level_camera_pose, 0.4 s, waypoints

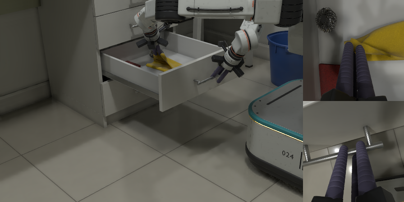R 245 748 1701, -39 81 44, 37 -29 88, 21. L 2 714 1942, 18 82 55, 78 22 -59, 8. Camera 789, -2 45 89, 100 4 0
R561687675461581544537471588021 L501679735518582555578522441008

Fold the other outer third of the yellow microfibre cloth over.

R561687675461581544537470588000 L500679735519582555578521441004
